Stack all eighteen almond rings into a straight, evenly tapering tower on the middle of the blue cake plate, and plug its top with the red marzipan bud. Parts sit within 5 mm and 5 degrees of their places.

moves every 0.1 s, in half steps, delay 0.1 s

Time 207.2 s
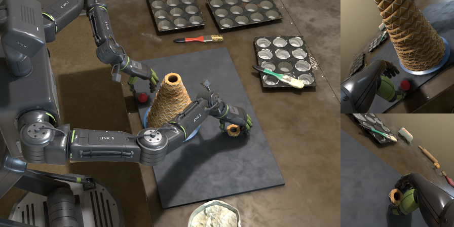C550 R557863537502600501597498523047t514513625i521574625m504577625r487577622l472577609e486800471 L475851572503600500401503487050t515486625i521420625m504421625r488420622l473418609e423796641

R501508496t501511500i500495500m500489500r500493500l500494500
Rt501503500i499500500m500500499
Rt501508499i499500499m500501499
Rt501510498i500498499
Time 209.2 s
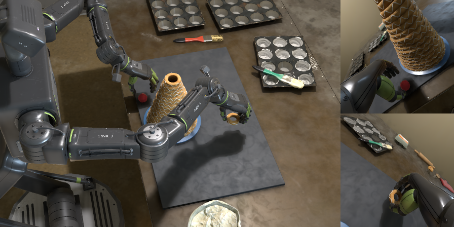C550 R555844538502600501597497523040t515516624i521570625m504573625r487564622l472567609e487791468 L475851572503600500401503487050t515486625i521420625m504421625r488420622l473418609e423796641

R456400504e496446483
R443404507t499509499e494450482
R434408511t499510499i500495499e492450484 L500498498
R425416513e492454492
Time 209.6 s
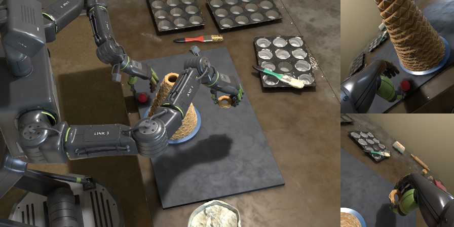C550 R543821540503600501597497523040t514516624i521570625m504573625r487564622l472567609e485777463 L475851572503600500401503487050t515486625i521420625m504421625r488420622l473418609e423796641

R420420516e491456496
R416432517t501510499e490458500
R412440516e489460502
R405450518e490464508
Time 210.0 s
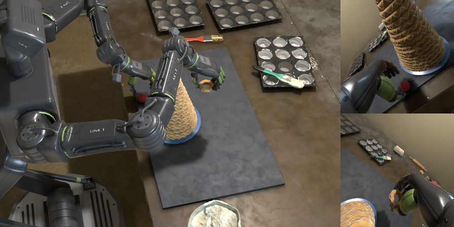C550 R525806543503600501597497523040t514516624i521570625m504573625r487564622l472567609e483767462 L475851572503600500401503487050t515486625i521420625m504421625r488420622l473418609e423796641

R401460519e491470510
R405478518e492476515
R418494515
R444510509
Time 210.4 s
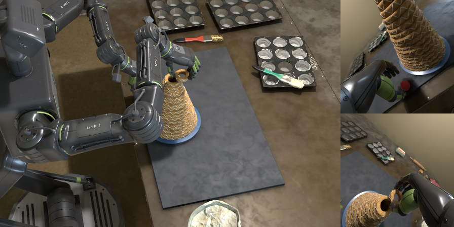C550 R508801547503600501597497523040t514516624i521570625m504573625r487564622l472567609e482762463 L475851572503600500401503487050t515486625i521420625m504421625r488420622l473418609e423796641

R472518504
R490514500t501509499
Rt501507499i499496499
hold
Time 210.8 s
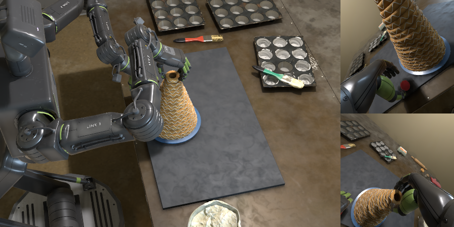C550 R503804548502600501597497523040t514516624i521570625m504573625r487564622l472567609e482762465 L475851572503600500401503487050t515486625i521420625m504421625r488420622l473418609e423796641

R496498499i499496500
L496502499
R498500500 L494524499
R500500502 L494544499t500499500r500502500l500502500
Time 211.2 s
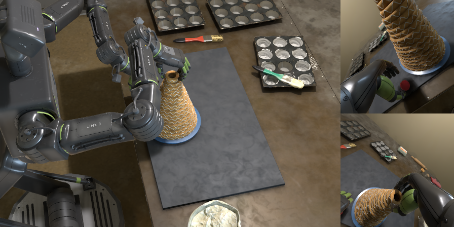C550 R502804548502600501597498523040t514516624i521570626m504572625r487564622l472567609e482762465 L475852572503600500401503487050t515486625i521420625m504421625r488420622l473418609e423796641

R501502502 L495542497t500495499i500502500m500501500
R500504500 L497528495t500496500i500504500m500504500r500504500l500504500
R499504498 L499516496t500496500i500502500m500501500
Rt500506499i500497499m500497499 L499508498t500497500i500504500m500504500r500505500l500505500
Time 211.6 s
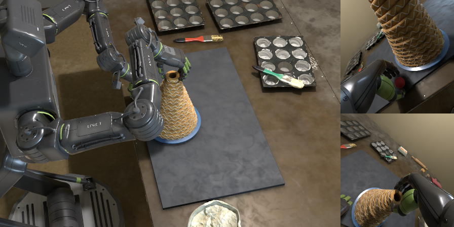C550 R503805549502600501597498523040t514516624i521570626m504572625r487564622l472567609e482763466 L474861572503600500401503487044t515482624i521423625m504423625r488423622l473422609e423802641

Rt500502500i500499500m500499500 L499502498t500496500i500504500m500505500r499505500l500506500
R497496495t500499500i500501500m500501500r500501500l500501500 L500500498t500496500i500504500r499505500
Rt500497500i500503500m500504500r500504500l500504500 Lt500496500i500504500m500505500r500505500l500505500
Rt500495500i500505500m500505500r500506500l500506500 Lt500496500i500504500m500505500r500505500l500505500
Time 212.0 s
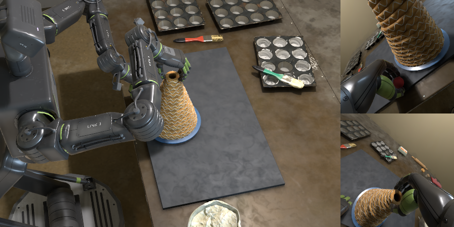C550 R502805549502600501597498523043t514514624i521571626m504573626r487565622l472567609e482763466 L475861572503600500401503487036t515478624i521427625m504428625r487429622l473427609e423802640

Rt501485500i500520500m500516500r500522500l499522500 Lt500496500i500504500m500505500r500506500l500505500
Ri500521500m500518500r500521501l499524498 Lt500496500i500504500m500505500r500505500l500505500
Rt501491500l500518497 Lt500501500i500504500m500499500r500506500l500505500
Rr500510499l501507497 Lt500499500i500499500m500501500r500503500l500502500
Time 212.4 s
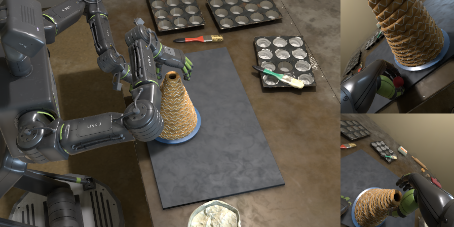C550 R502804549502600501597498523075t515501624i521591626m504590626r487586623l471591609e482763466 L475861572503600500401503487029t516475625i521431625m504432626r487435622l473434609e423802640

Rm500501500 L497492497t500494499i500501500r500501500
Rt500501500 L497486497t500491498m500502499r500499500
Rl501499501 L499474498t500495499m500502499
L500466498t500496499i500503499m500504499
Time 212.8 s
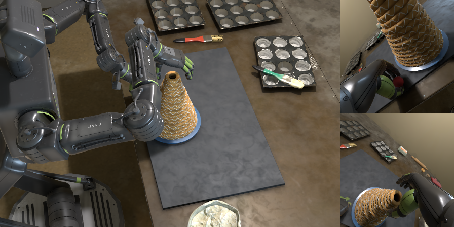C550 R502804549502600501597498523078t515500624i521594626m504593626r487593622l472595607e482763466 L474859572503600500401503487028t515474624i521431626m504431625r487437622l472435609e423801641

L500462498t500495499i500504499r500501500
Rl500501500 L500466498
L500478500t500494499l500501500
L498492500
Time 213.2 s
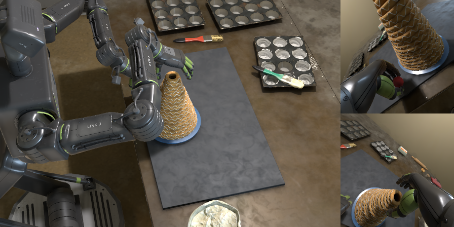C550 R502804549502600501597498523078t515500624i521594626m504593626r487594622l472593608e482763466 L475853572503600500401503487027t515474624i521432625m504432626r487438622l472435609e423798641

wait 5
R499498496
hold
L499496498
hold
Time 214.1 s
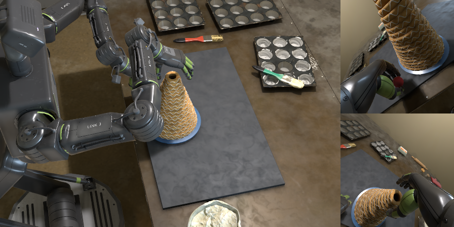C550 R503804548502600501597498523078t515500624i521594626m504593626r487594622l472593608e482763465 L475852572503600500401503487027t515474624i521432625m504432626r487438622l472436609e423798641

L499494498e502490500
R499488494 L500480498
R502476484 L500460498
R507470463500498500500 L499440496
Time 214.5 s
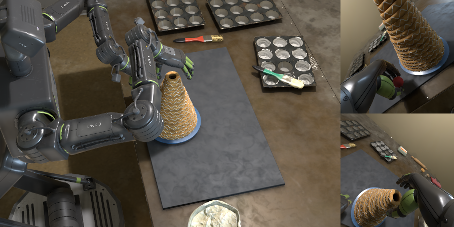C550 R503803548502600501597498523078t515500624i521594626m504593626r487594622l472593608e482763465 L475850572503600500401503487027t515474624i521432625m504432626r487438622l472436609e423796641

R514470442 L499424494
R521474421500496500500e490500423 L502416492
R524482407500494502500e484506412 L507414489
R526488401500494502500e481514409 L512414486
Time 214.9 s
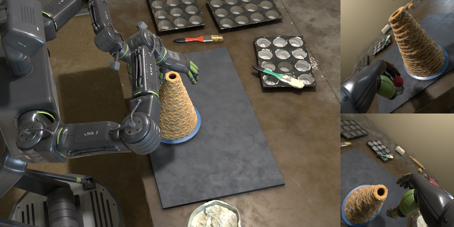C550 R506798534502600500597498525078t515500624i521594626m504593626r487594622l472593608e480762454 L475834571503600500401503487027t515474624i521432625m504432626r487438622l472436609e424789641

R524494401500496502500e477522408 L516414483
R526496401500496502500e472524411 L521416480
R528498400500494502500e468526418 L524418477
R528500400e463526421 L529420472
